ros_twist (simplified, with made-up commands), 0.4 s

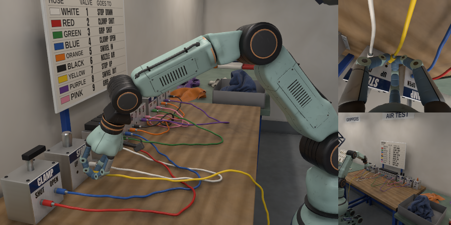R 589 234 54, 42 -1 -91, 2 100 0, 5, tips 0 -19 146, 5 4 146, -5 4 145. Base. Camera 173 887 461, 28 -91 -30, -96 -29 -1

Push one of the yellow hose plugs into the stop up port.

twist: {linear: {x: 0.027, y: 0.007, z: 0.004}, angular: {x: 0.01, y: -0.10, z: -0.06}}
gripper: {position: 0.015}
thumb: {thumb_x: 0.000, thumb_y: 0.000, thumb_z: 0.000}
index: {index_x: 0.000, index_y: 0.000, index_z: 0.000}
middle: {middle_x: 0.000, middle_y: 0.000, middle_z: 0.000}
cmd_vel: {linear: {x: 0.000, y: 0.000}, angular: {z: 0.000}}
